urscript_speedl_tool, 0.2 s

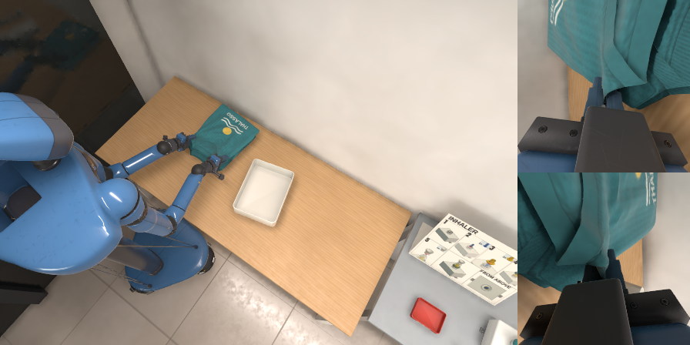R -195 1524 790, 51 59 63, 37 -81 45, 11. L -390 1523 924, 51 58 63, -37 81 -46, 8. Base. Camera 2388, 0 91 42, 100 0 0

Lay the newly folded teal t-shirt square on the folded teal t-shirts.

speedl(in_tool([0.000, -0.013, -0.007, 0.00, 0.00, 0.00]), a=5) # right
rq_move(241) # right
speedl(in_tool([0.000, 0.009, -0.008, 0.00, 0.00, 0.00]), a=5) # left
rq_move(254) # left
set_base([0.000, 0.000, 0.00])
